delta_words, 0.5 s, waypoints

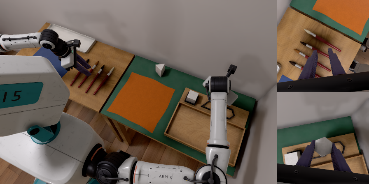R 300 854 412, 31 91 29, 68 0 -74, 44. L -320 833 569, 31 95 5, 16 0 -99, 32. Base. Camera 959, -7 88 46, 100 8 0

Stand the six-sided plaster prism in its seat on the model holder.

R right 52 down 24 near 46 cw 10 close 10 L right 0 B500500500
